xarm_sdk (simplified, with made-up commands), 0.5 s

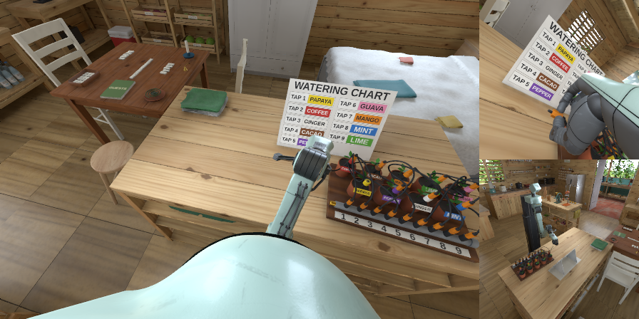R 600 -134 947, 26 -16 -95, 92 -26 29, 0, tips 23 41 128, 25 67 130, 8 54 76, -14 51 67. Base. Camera 103 18 1522, 59 15 -79, 25 -97 0
arm.set_servo_cartesian([599.7, -133.7, 946.8, 163.1, 4.8, 73.0])
arm.set_gripper_position(3)
arm.move_thumb(22.5, 40.9, 128.1)
arm.move_index(25.4, 66.9, 130.4)
arm.move_middle(8.4, 53.9, 76.3)
arm.move_ring(-13.5, 51.4, 67.5)
base.move(0.0, 0.0, 0.0)

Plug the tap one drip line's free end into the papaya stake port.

arm.set_servo_cartesian([594.9, -155.3, 983.4, 157.1, 16.0, 84.9])
arm.set_gripper_position(0)
arm.move_thumb(23.2, 51.8, 122.9)
arm.move_index(27.0, 56.3, 124.1)
arm.move_middle(8.4, 53.4, 77.0)
arm.move_ring(-13.5, 51.5, 67.4)
